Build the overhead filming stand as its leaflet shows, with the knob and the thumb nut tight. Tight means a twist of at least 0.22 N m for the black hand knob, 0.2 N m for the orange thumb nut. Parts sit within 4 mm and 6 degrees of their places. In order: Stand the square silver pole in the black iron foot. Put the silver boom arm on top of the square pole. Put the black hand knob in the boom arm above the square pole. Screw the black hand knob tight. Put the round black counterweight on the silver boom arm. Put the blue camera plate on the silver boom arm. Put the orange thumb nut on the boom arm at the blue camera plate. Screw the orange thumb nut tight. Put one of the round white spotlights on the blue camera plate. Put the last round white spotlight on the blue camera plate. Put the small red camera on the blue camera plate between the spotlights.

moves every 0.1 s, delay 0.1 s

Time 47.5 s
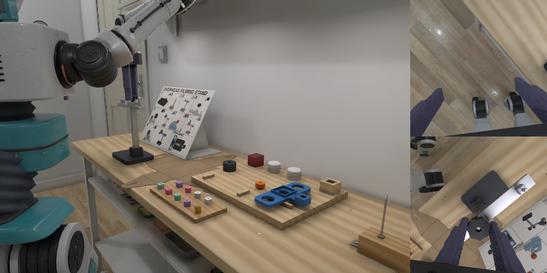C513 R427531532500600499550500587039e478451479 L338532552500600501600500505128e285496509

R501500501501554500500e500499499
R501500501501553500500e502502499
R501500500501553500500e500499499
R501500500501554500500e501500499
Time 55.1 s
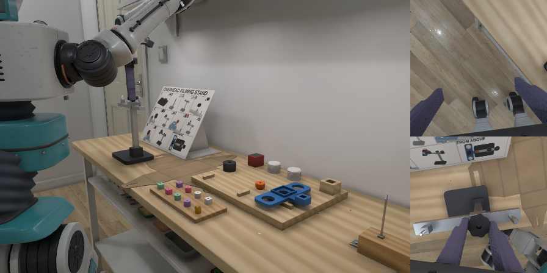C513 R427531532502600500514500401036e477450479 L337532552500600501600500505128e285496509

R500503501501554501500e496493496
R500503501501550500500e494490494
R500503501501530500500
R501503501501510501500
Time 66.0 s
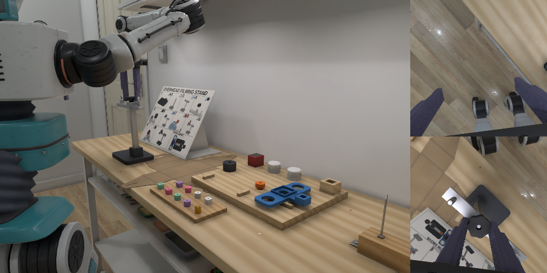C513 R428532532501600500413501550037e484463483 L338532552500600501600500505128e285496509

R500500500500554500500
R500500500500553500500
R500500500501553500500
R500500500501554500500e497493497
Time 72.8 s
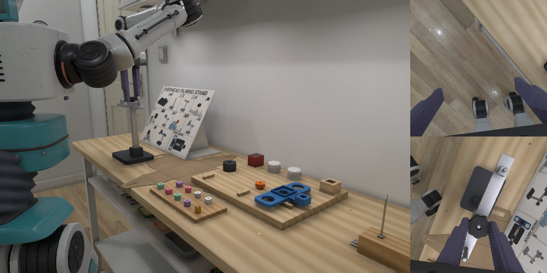C513 R427532531501600500576499565036e482458482 L338532552500600501600500505128e285496509

R499501501501554501500
R499501501501554501500
R499501501501554501500
R499501501501554501500e496492496
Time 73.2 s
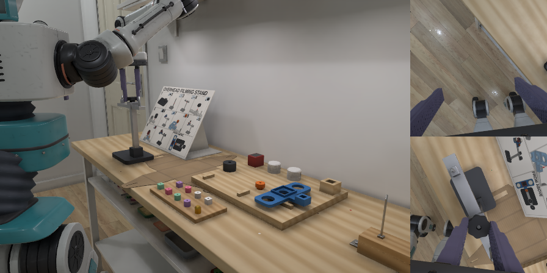C513 R426532532502600500599499487036e478452480 L338532552500600501600500505128e285496509

R499501500501554501500e498495496
R499502500501553501500e501499498
R499502500501550502500e503502499
R500502501501531502500e504503499
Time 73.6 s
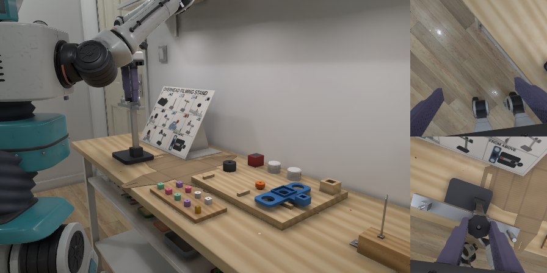C513 R426532532502600500556499417036e477450479 L338532552500600501600500505128e285496509

R500502501501511501500
hold
hold
R500502501500502501519
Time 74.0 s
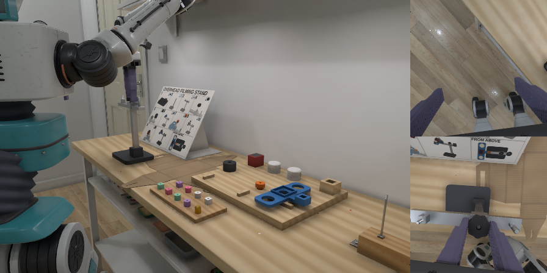C513 R426532532502600501554500416036e477451479 L338532552500600501600500505128e285496509

hold
hold
hold
hold
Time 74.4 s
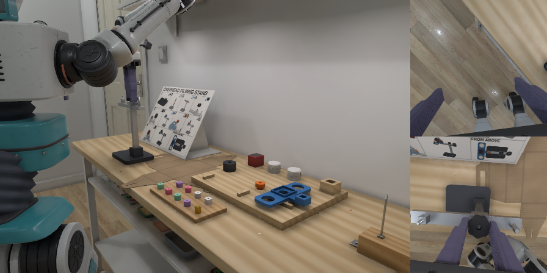C513 R426533532501600500552500415055e477451479 L338532552500600501600500505128e285496509

R501500500
hold
hold
hold
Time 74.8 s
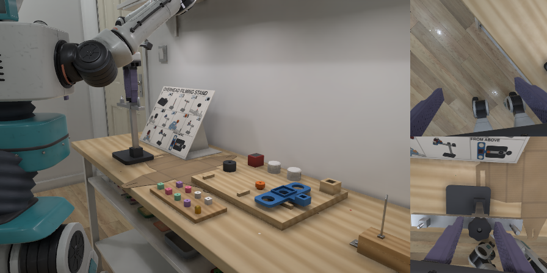C513 R426533532501600500552500415055e478451479 L338532552500600501600500505128e285496509

hold
hold
R506480498500501500500
R515463495500502500519
R531472485501506500500
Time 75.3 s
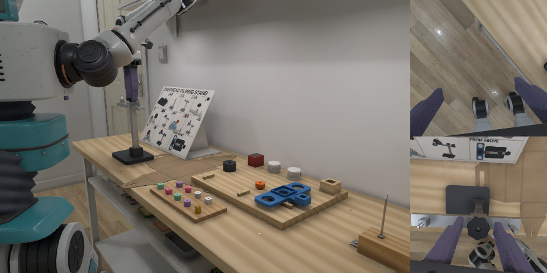C513 R430524531501600501551500414055e479450475 L337532552500600501600500505128e285496509

R547492476500510500500
R553505473499513500500e538532464
R552513474499516499500e536541467
R550520474499517499500
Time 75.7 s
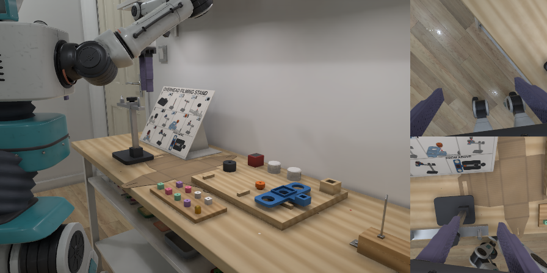C513 R449523522500600501536501407074e496463459 L338532552500600501600500505128e285496509

R545522475499516499500
R529516484499510499500
R513508493499505499500
R506504496
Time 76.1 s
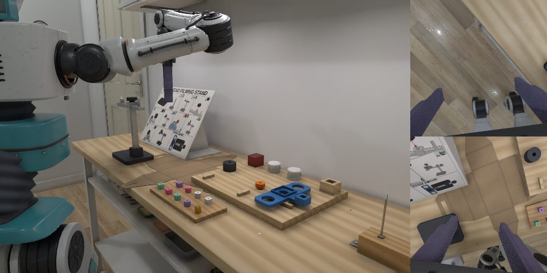C513 R465531514499600501518501402074e504483452 L338532552500600501600500505128e285496509

R506504496499502498500
R507504496500502499500
R506503496500502500500
R505503497500502500500
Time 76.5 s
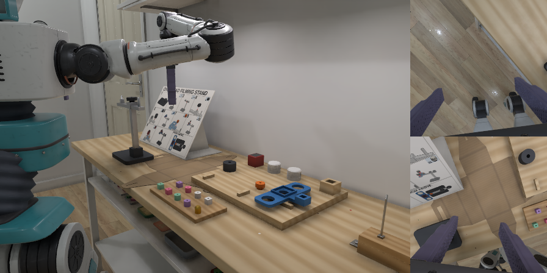C513 R467532512501600501515501401074e505489451 L338532552500600501600500505128e285496509

R505503497500502500500
R506503497500502500500
R505503497500502499500
R504503497
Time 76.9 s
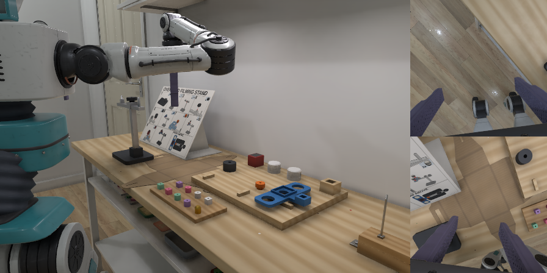C513 R470534511501600501511501401074e505496451 L338532552500600501600500505128e285496509

R505503497499502500500
R506503497500503500500
R506503497500502500500e501507495
R506503496500502500500e501500493
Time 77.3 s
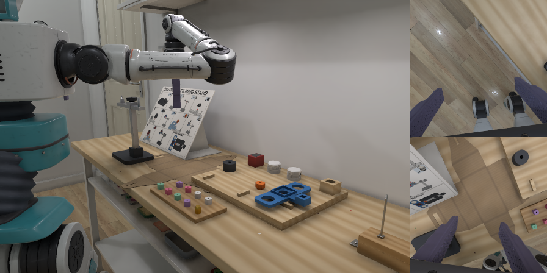C513 R472535510501600501508501400074e505501451 L338532552500600501600500505128e285496509

R508505495499503500500
R522515489500507500500e500516480
R538527481500513500500e499521461
R550535474500518499500e496525452
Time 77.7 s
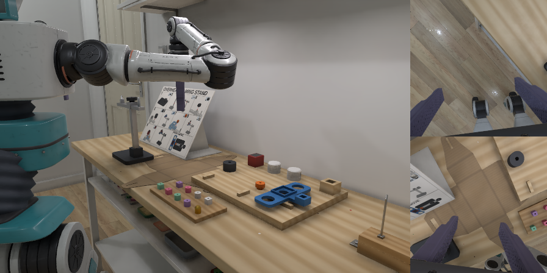C513 R478539507500600501501501400074e506506442 L337533552500600501600500505128e285496509

R553537472500519499500
R546535475500517499500
R542533477500516499500
R541534478499514499500
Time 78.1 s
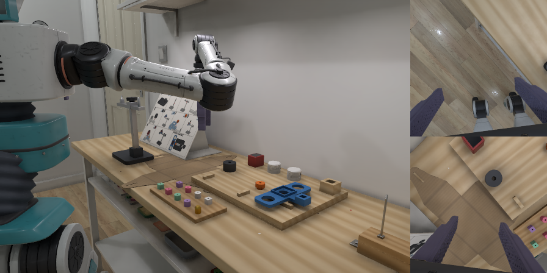C513 R500555495500600501474501404074e501517424 L338532552500600501600500505128e285496509

R539534481499511500500
R528531488500506500500
R517526494e495503490
R507515498500500499500
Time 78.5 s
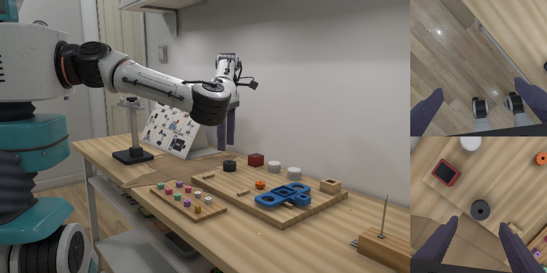C513 R515569488500600500461500408074e498521417 L338532552500600501600500505128e285496509

R502505500
hold
hold
hold
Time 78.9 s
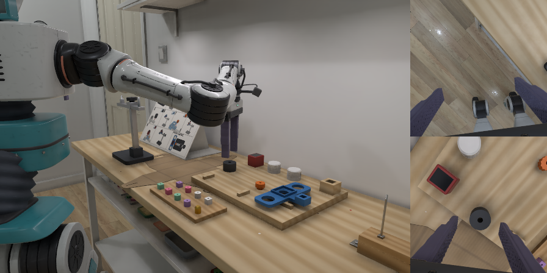C513 R516572488501600500461500408074e498521417 L338532552500600501600500505128e285496509

hold
R500514499500500500488
R501527498
R501527498e494510495
R500521499501500500500e494514498
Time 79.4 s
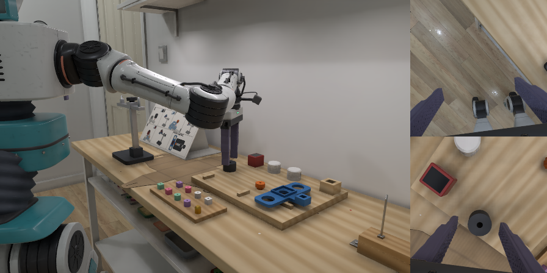C513 R516580487500600500461500408071e497524416 L338532552500600501600500505128e285495509

R500512500e496510499
hold
hold
hold
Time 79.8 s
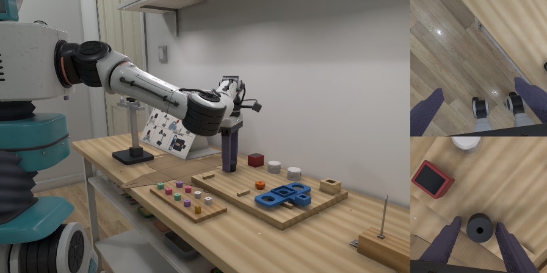C513 R516583487501600501461501408062e496526415 L338532552500600501600500505128e285496509

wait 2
R500500500500500500460
R500500500500500500460
R500500500500500500460
R500500500500500500460
R500500500500500500490
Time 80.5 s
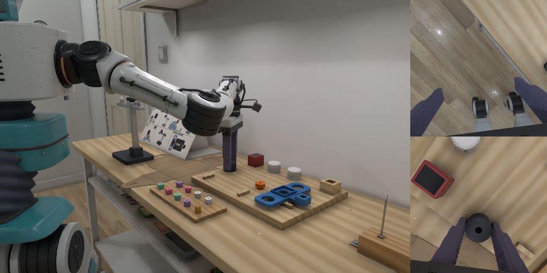C513 R516583487501600500461501408045e496526415 L338532552500600501600500505128e285496509

R500500500500500500490
R500495500500500500490
R500485501
R499478501
R500478501
